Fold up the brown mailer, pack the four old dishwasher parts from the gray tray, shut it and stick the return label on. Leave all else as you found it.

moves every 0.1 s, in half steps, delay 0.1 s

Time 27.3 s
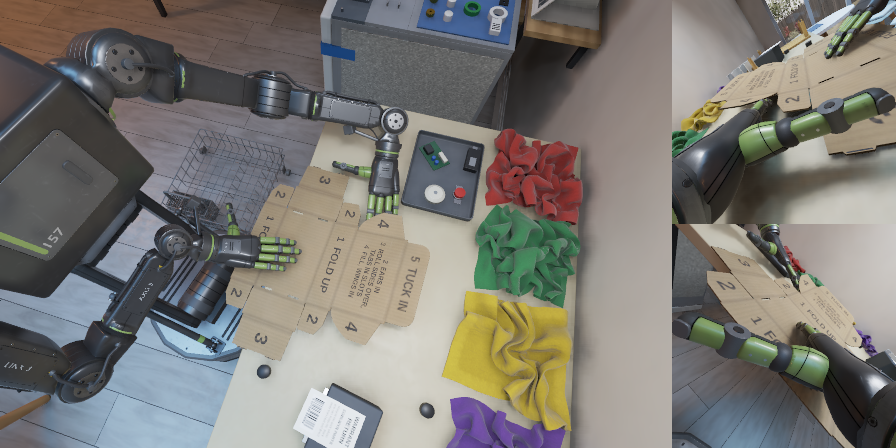C568 R448711313523597501597477505096t622501532i527646594m503657597r482647595l462624584e374678245 L517712349485595473504527596096t622498533i527357596m505349605r482355597l461376584e459655389

Ri500493508m504486514r502491510 Li502496496
R492520497i500491510m505486514r502489511 Li500499500
Ri500490510r502489511
Rm505490511r502489510 L498494500i499502502
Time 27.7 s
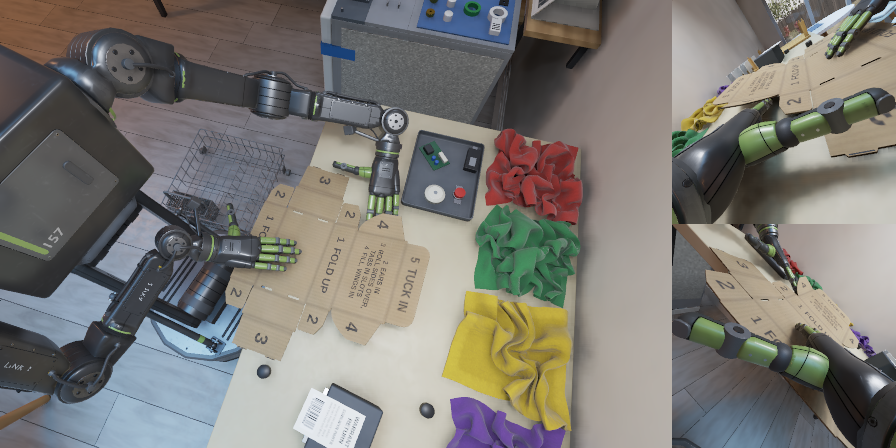C568 R449711313526597501597474505096t622501532i527643598m505654601r483644598l462624584e373678245 L518712348485595473504527596096t622498533i527356597m505347603r482355597l461376584e459655389

Ri500493506m504492509r501491509 Li500497496
Ri499495505r501493507 L500496494498502500500i500496494
Ri498496504m503492509r500494506 L512496467498508500500i501496494
Ri498497504r500495505 L522494437498516500500i502496494
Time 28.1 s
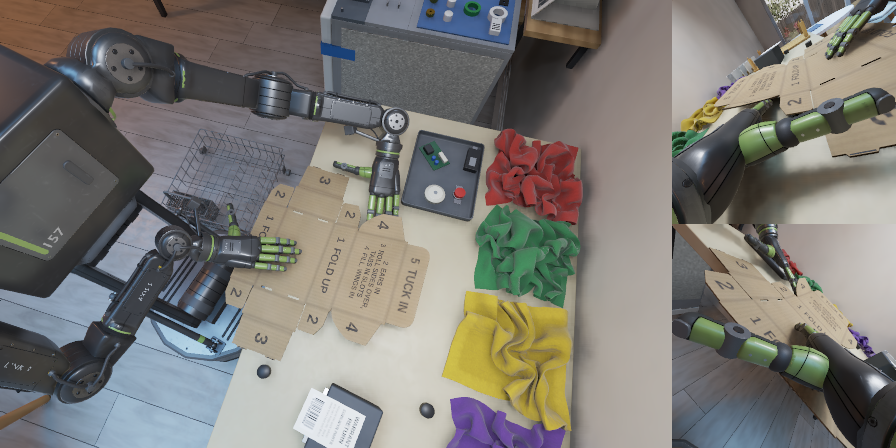C568 R449711313526597501596474505096t622501532i527643597m504655600r482644598l462624584e373678245 L519712346484595473506528596096t622498533i526357597m505347603r482355597l461376584e461655386

Ri498497504m503490511r500496505 L516476437500518496500i503496494
Rm504488512r501496505 L505456456504516494500i503496494
Ri500495505m506489511 L496442474507520490500i504496495
Ri502494506m509490510r503495506 L491432483507524486500i504497498
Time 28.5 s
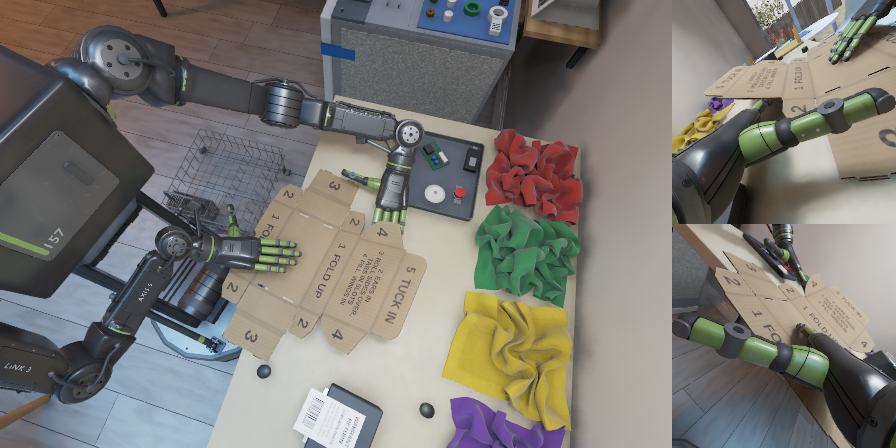C568 R449711312526597501597474504096t622501532i525644596m502655600r481645597l462624584e373678245 L521707337484596477517526595096t622498533i527356595m505347603r482355597l461376584e466653380

Ri503494506m510488512r504496504 L485428487507526484500i504500501
Ri504493508m511486514r505499501 L477428490509526485500i502502503
Ri503492508m510486514r504501498 L466436492507528486500i501501501
Rr502500499 L454446493505528488500i499496494
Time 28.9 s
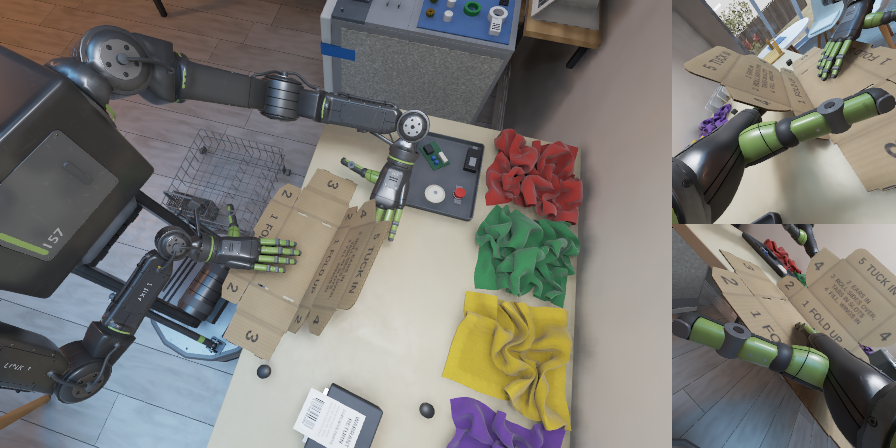C568 R449711312526597501597474503096t622501532i528644596m506655600r484646597l462624584e372678245 L519692335491599486537517591096t622498533i529357598m505347602r482355597l461376584e466651384

Ri500492508m506486514r499499500 L440460492502524494500i498495494
Ri498492508m504487513r495497502 L430474491500518500500i497495494
Ri497492508m503487513r493497504 L426488495500512502500i498495493e467510538
Ri496492508m502487513r493495506 L430500503i502496494e459510543
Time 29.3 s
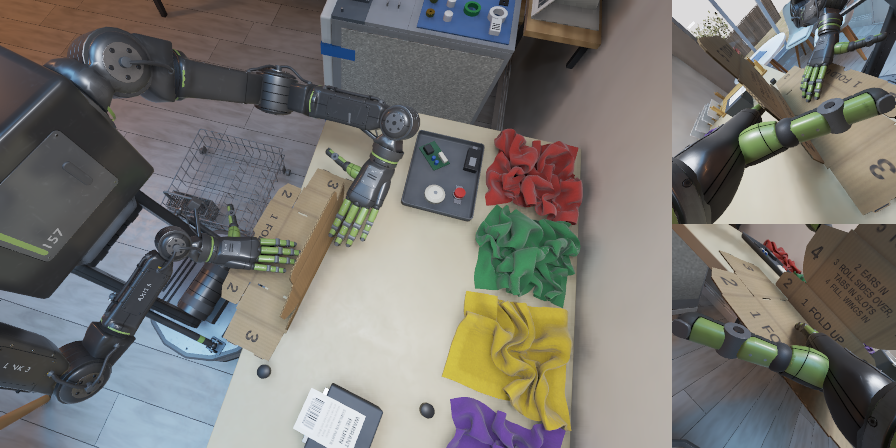C568 R449711312526597502597474503096t622501532i527643597m505655600r482645596l462624584e372678245 L506685333493599488552514585096t622498533i524353593m505347602r482355597l461376584e462652389

Rm502487513r495495507 L431512508i507496494
Rm504487513r499495506 L437520508i511498495
Ri501493508m506487513r503496506 L445526508i512500498
Ri504494507m509487513r507496505 L455528509i510501501
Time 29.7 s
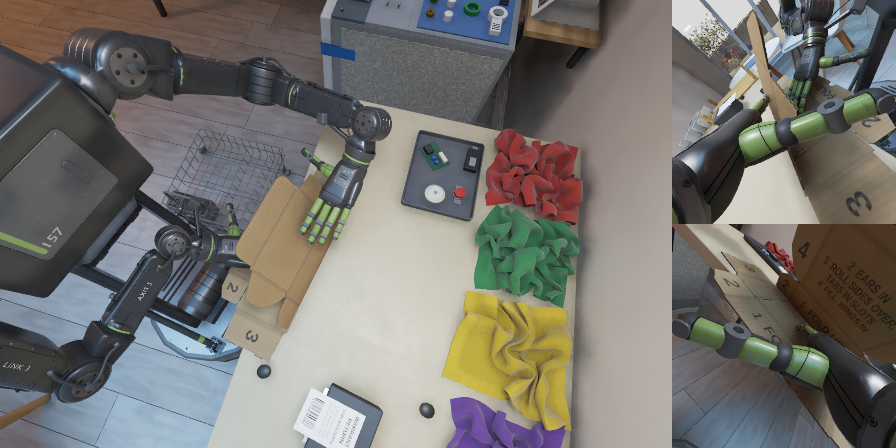C568 R449711313526597501596474504096t622501532i525643597m502654601r479645598l462624584e373678245 L491689335492599489552514584096t622498533i531351589m505347602r482355597l461376584e451655400

Ri506494507m510487513r509500499 L463530508i504500500
Ri506495506m511487512r510505493 L469530508i496500501
Ri504495505m509488511r508505493 L480524507i489503505
Ri502502498m507489511r503505493 L492512503500500500500i487504506
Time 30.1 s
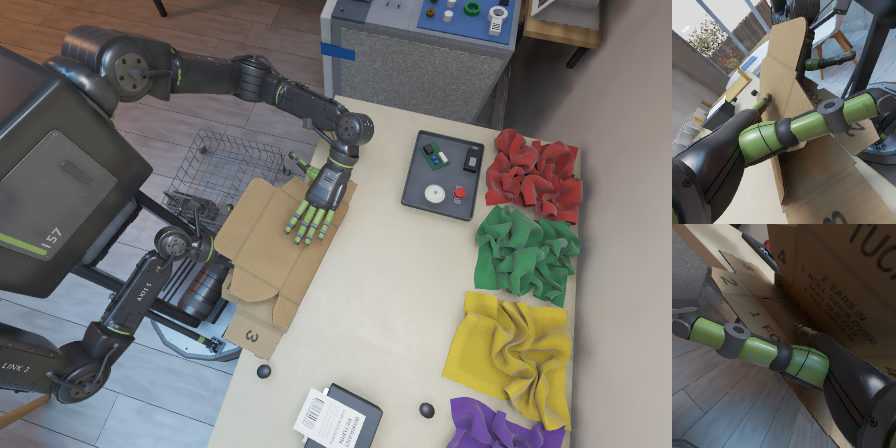C568 R449711312526597501597474503096t622501532i529643597m506655600r488646596l462624584e372678245 L485694337492599488552514584096t622498533i531351589m505347602r482355597l461376584e446656403

Ri501505494m505488512r495504494 L512490495i487505506
Ri499505493m503487513r493500500 L533472490i492502502
Ri497504493m501486514r494499502 L551464487i502498497
Ri496500499m501487515r495500500 L559466488i512496494
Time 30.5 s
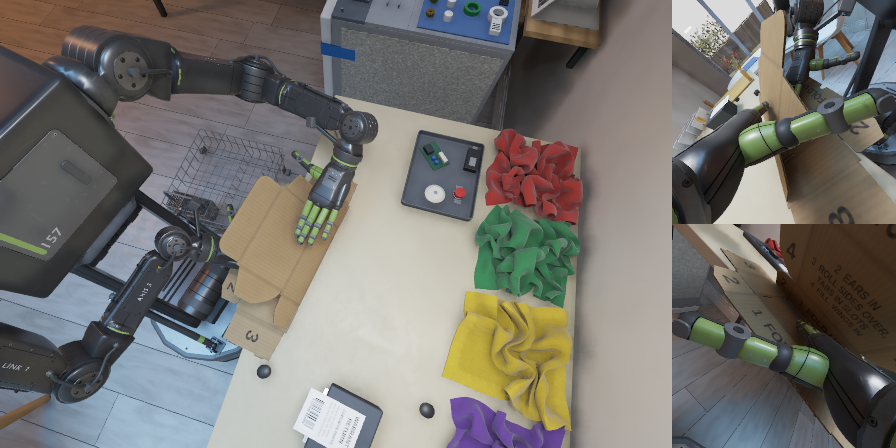C568 R448712312525597501597475504096t622501532i528648591m505657597r485648593l462624584e372678245 L489691336492599488552515584096t622498533i517355595m504347602r482355597l461376584e447656401

Ri499496506m502486515r494501497 L567474490i513496494
Ri500495507m504487515r494501497 L570486497i513496494
Ri501496506m506487515r496503495 L568498508500500498500i513497494
Ri501493509m508487515r499504493 L561506520i508497493
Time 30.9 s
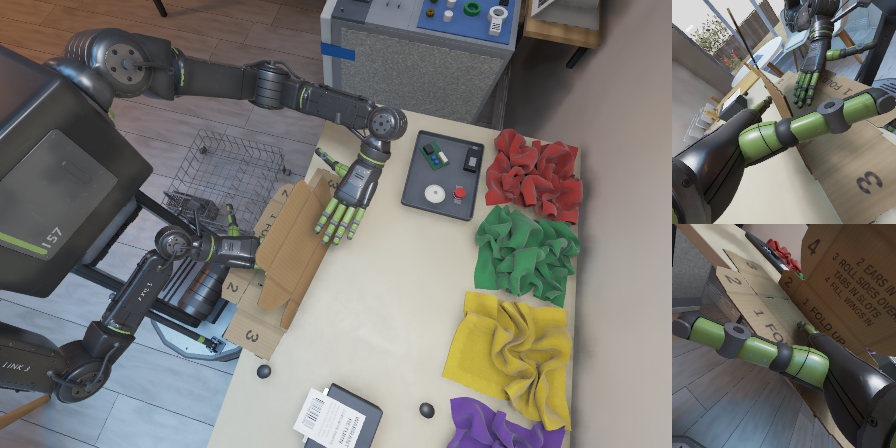C568 R448712312525597501597475505096t622501532i526647593m502658597r479648593l462624584e373678245 L503687335492599488552515584096t622498533i532352591m505347602r482355597l461376584e458653394

Ri502491510m510486515r503503496 L554514534500496498500i500497495
R494512500i502494507m510487514r504498503 L551516547500490498500i489497497
R494496502499498514500i502497504m510489512r503497504 L551512574500488498500i487498498
R492472501499500512500i500496504r502495506e520498505 L548504597502484498500i489503504
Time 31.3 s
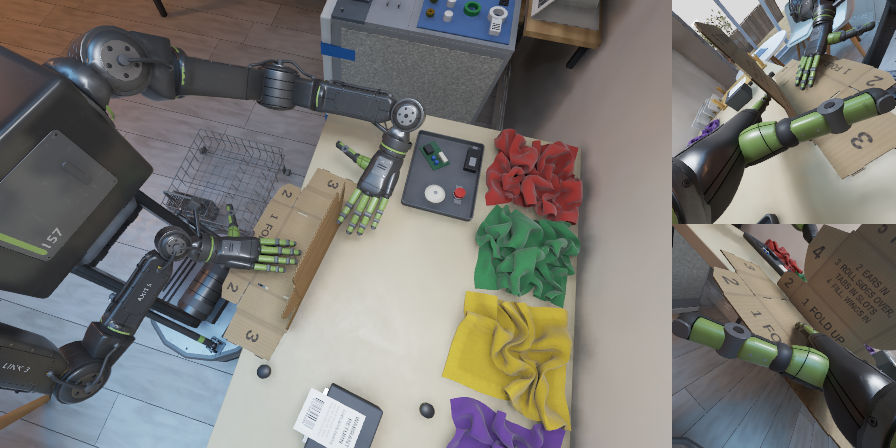C568 R448711312525597501597475504096t622501532i529645596m506656599r481650592l462624584e373678245 L515691344493599487548515586096t622498533i529349586m505347602r482355597l461376584e464649390

R490440499498506504500i498499501m505491509r501496505e517500509 L519500605500468498500i497505508
R488420493498512494500i498500499m496499501e509502513 L487498599500454500500i502507509
R483430489499514484500i498501498m492504496 L471496580500454500500i504505506
R479456487497514480500i499501499m493505495 L472496554500464500500i503501501
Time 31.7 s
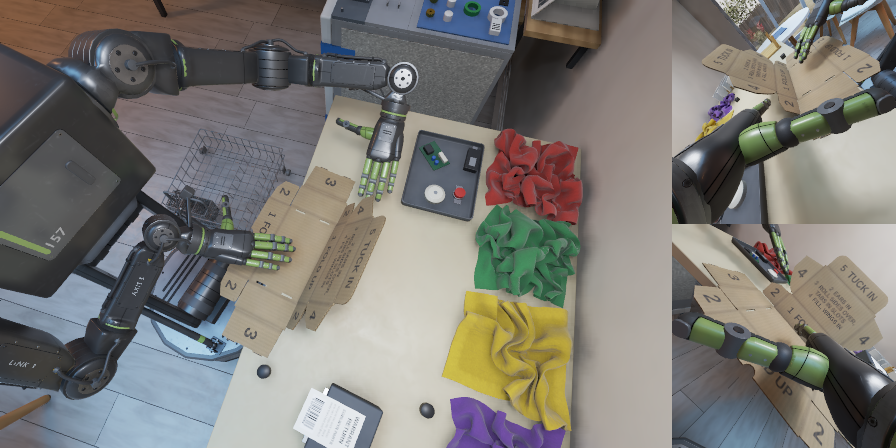C568 R447698311527596499596473497096t622501531i527642598m510649607r482645597l462624584e374678246 L518691366496599486524514596096t622498533i525356597m505347602r482355597l461376584e459646401

R485480489499510486500m497503496 L484498525502480500500i502496495
Rm499502497
hold
L500498498i500500499
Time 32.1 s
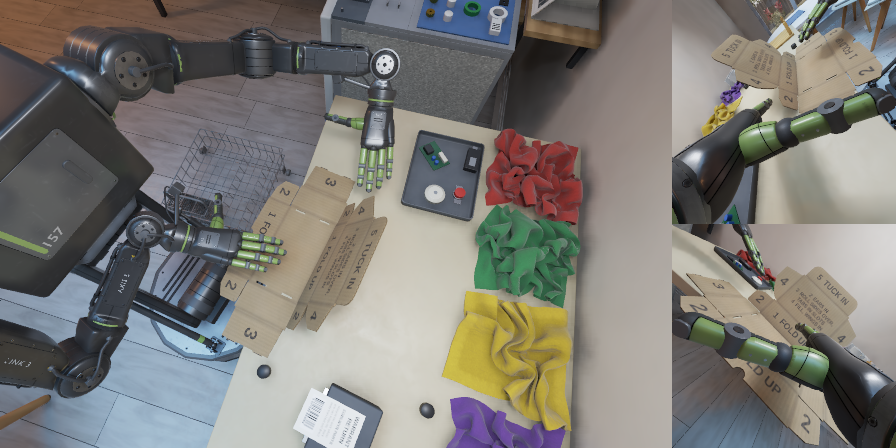C568 R445694310534594497593465492096t622501532i527643597m505653602r482645597l462624584e371679247 L516691371498599486512514598096t622498533i527354595m505346602r482355597l461376584e450646409

Li500501501
Li500500499
B499500504
Li500497496 B497500516
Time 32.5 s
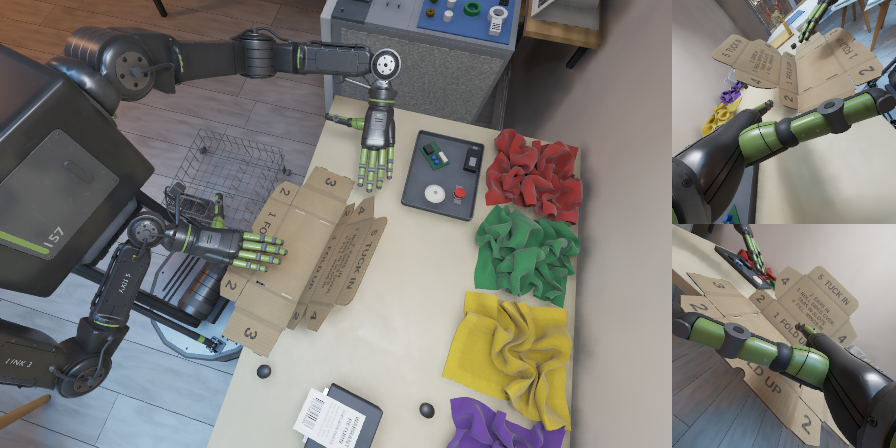C568 R445694310534594497594466492096t622501532i527643597m505653602r482645597l462624584e371679247 L516691371498599487512514598096t622498533i527357598m505346602r482355597l461376584e451646409

B495500532
R496498500 B492500547
B490500559
B489500566
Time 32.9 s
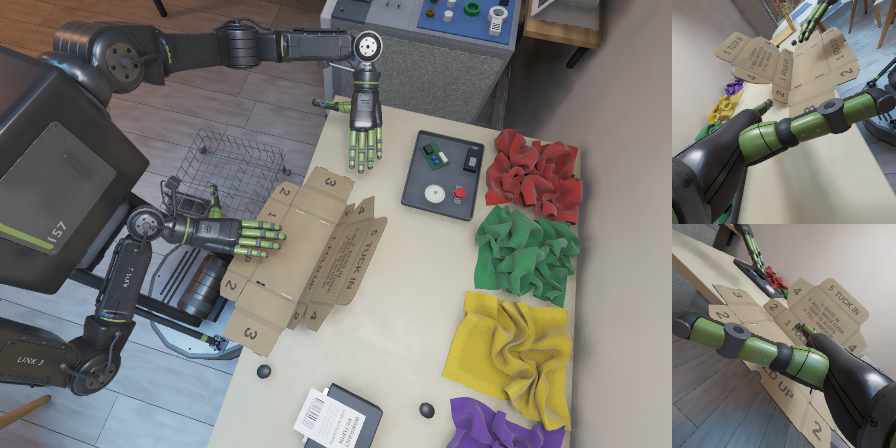C568 R442695321534594502594466505096t622501532i527643597m505653602r482645597l462624584e377679249 L504691391499599486499514599096t622498533i527356596m505346602r482355597l461376584e434646420

B488500568
B489501565
B490501557
B492500545
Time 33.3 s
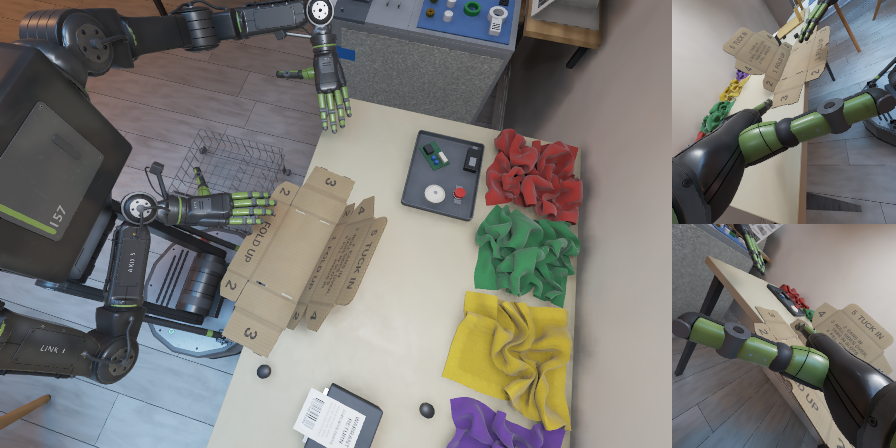C568 R436694335534594507592466521096t622501532i527643597m505653602r482645597l462624584e384679252 L485691415502599486482514597096t622498532i527356596m505346602r482355597l461376584e414646430

B495500529
B498500513
L502500498500500500500
L502500498
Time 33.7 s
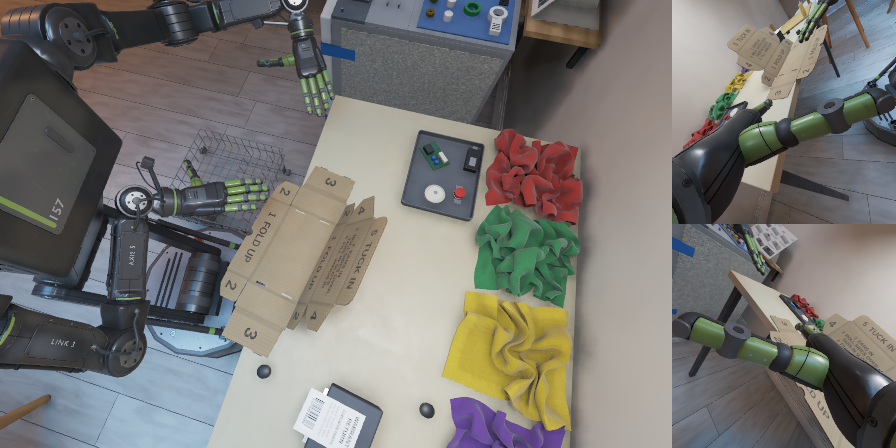C568 R433694340533594510590466528096t622501532i527643597m505653602r482645597l462624584e388679254 L475691423503599486475514596096t622498532i527356596m505346602r482355597l461376584e401646435

hold
hold
hold
R497498492502506496500t492491530i496468523m499458523r505455524l507484516 L508496474500504500500
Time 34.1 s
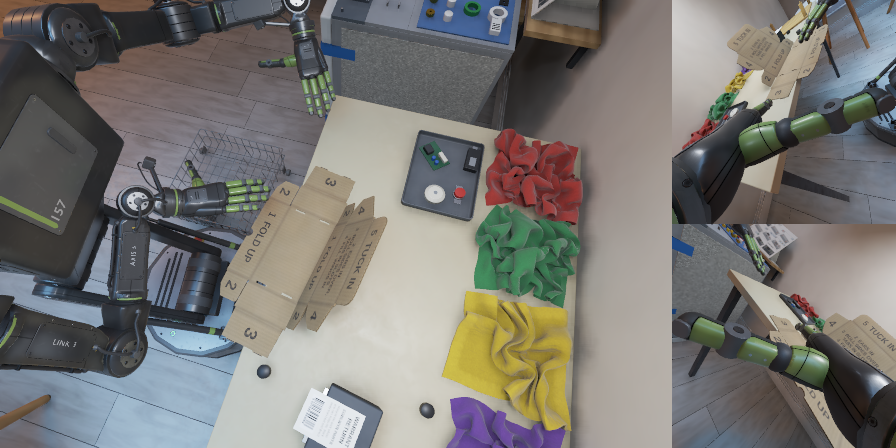C568 R433695340533594510590466528096t622501532i527643597m505653602r482645597l462624584e388679254 L476691423503599486475514596096t622498532i527355596m505346602r482355597l461376584e401646435

R497498484505512492500t472486560i494443529m499441524r505450524l511472522 L520496447500510500500
R496500476505516488500t444488572m500452514 L529496420500514500500
R496498472507520484500t419500558i498471506r501483502 L536496402500518500500
R496498472507522484500t422512532i500486500m500488500r500487500l501493503 L541496394500520498500
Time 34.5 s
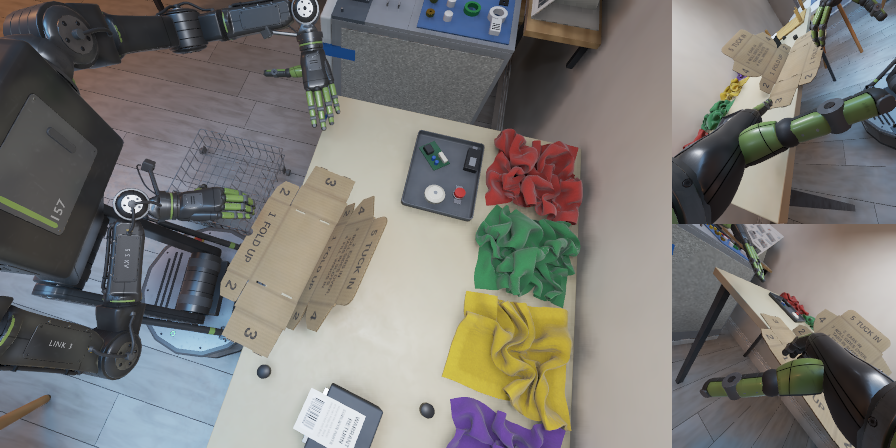C568 R433694336540591509590459518091t580487603i521590626m504596625r487596621l472598606e385680253 L481691411502599486482514597096t622498532i527355596m505346602r482355597l461376584e406648431

R496498472507522484500i500490500m500488500r500488500l501492503 L541496394500520498500
R494498472507522484500t479513502i500489500m500488500r500488500 L541496396500520498500
R494500472507524484500t495510500i500495500m500488500r500488500l501487501 L537498396500520500500
R496500472507524484500t499511500i500496500m500489500r500495500l501486500 L521504395500520500500
